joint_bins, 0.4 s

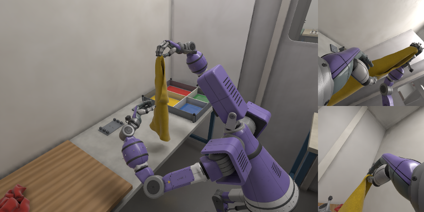R joints 137 23 -37 63 116 -58 -14, 553 -12 1434, 17 86 -48, 25 43 87, 0, tips 14 43 122, 22 57 125, 4 54 124, -13 52 122. L joints 90 44 -31 89 143 -55 39, 540 103 1188, -45 -86 23, -88 47 0, 35, tips 15 -22 124, 21 -72 125, 4 -72 125, -13 -73 122. Torso joints 334. Base. Camera -70 830 1760, 52 -68 -52, -80 -60 -2

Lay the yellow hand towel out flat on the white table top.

128 128 128 128 128 128 128 0 128 128 128 128 128 128 128 128 128 128 128 128 128 127 124 144 121 144 137 92 128 128 128 128 128 128 128 128 128 128 129 128 128 128 128 128
